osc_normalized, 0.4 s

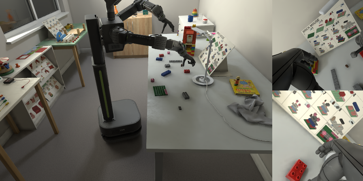R 637 -250 817, 0 0 -100, 95 -30 0, 65, tips 13 0 105, 20 78 105, 5 78 105, -8 34 55, -18 33 50. L 516 -58 1070, 0 0 -100, -100 0 0, 81, tips 13 10 103, 18 -89 104, 3 -90 105, -11 -90 102, -24 -88 86. Base. Camera -93 -1553 1527, 16 82 -55, 97 -23 -6

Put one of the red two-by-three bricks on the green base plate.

[0.007, 0.038, -0.138, 0.000, 0.000, 0.000, -0.61, 0.000, 0.000, 0.000, 0.000, 0.000, 0.000, 0.000, 0.000, 0.000, 0.000, 0.000, 0.000, 0.000, 0.000, 0.000, -0.002, 0.000, 0.001, 0.000, 0.000, 0.000, -1.00, 0.000, 0.000, 0.000, 0.000, 0.000, 0.000, 0.000, 0.000, 0.000, 0.000, 0.000, 0.000, 0.000, 0.000, 0.000, 0.000, 0.000, 0.000]
